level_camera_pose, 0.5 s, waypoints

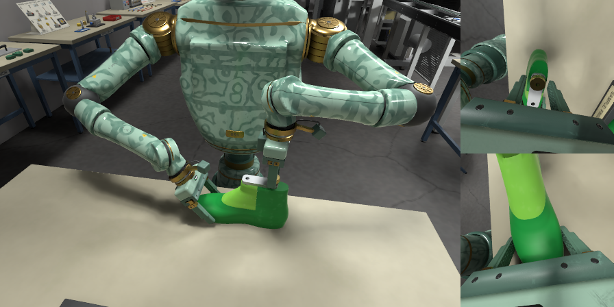R -44 575 552, 60 79 -11, -18 0 -98, 87. L 109 436 521, 0 100 0, -30 0 -96, 43. Base. Camera 597, 0 58 82, 100 0 0
R489644388560579489482500402087 L527609380500600500470500404043 B500500500

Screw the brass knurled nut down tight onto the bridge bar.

R489644388560579488482500402078 L527609380500600500471500404000
